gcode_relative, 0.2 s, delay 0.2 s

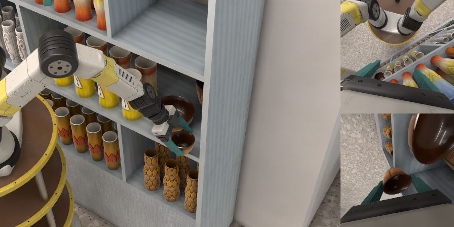R 728 -181 898, 53 -11 -84, 53 82 23, 85. L 339 107 1380, 0 0 -100, 0 100 0, 110. Camera 432 -1378 2254, 14 70 -70, 98 -20 0

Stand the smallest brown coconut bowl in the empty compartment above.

T1 G91 G1 X-20.7 Y-12.4 Z19.0 A0.0 B0.0 C0.0 S79.0
T2 G91 G1 X0.0 Y-0.1 Z0.0
